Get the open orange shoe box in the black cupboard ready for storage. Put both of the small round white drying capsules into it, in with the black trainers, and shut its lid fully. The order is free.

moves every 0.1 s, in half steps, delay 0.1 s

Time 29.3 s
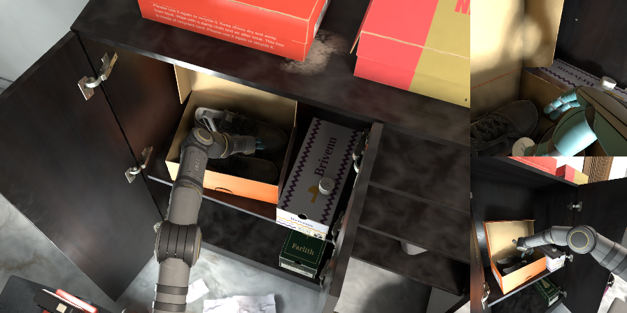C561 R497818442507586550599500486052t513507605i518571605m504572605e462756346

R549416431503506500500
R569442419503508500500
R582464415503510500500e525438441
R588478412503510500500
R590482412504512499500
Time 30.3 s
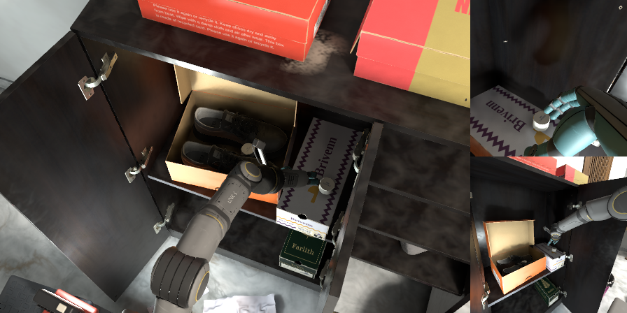C561 R531799404515583554596500473052t513507605i518571605m504572605e469727321

R583522453503508500500
R561536487
R537536508
R518522510
hold
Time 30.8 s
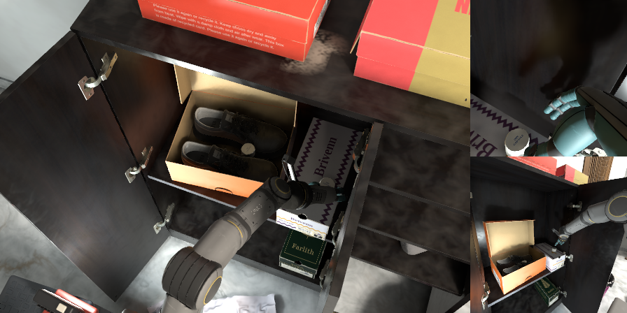C561 R546805397517582554595500469052t513507605i518571605m504572605e474729321

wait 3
R500500500
R501510507
R504530518
R506546531e517532531
R509554537e520540537
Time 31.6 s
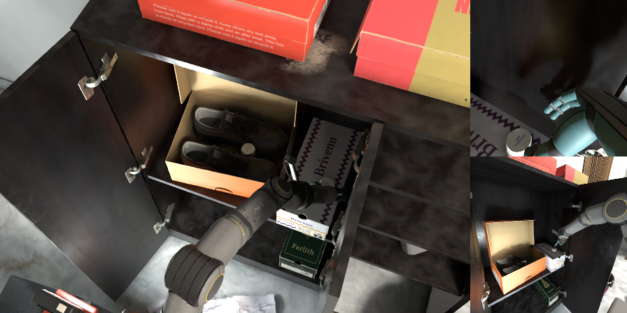C561 R547807399518582554595500469052t513507605i518571605m504572605e475731323

R507552535501500499500e518542535
R509548531e513540533
R506534523
R503518511
hold
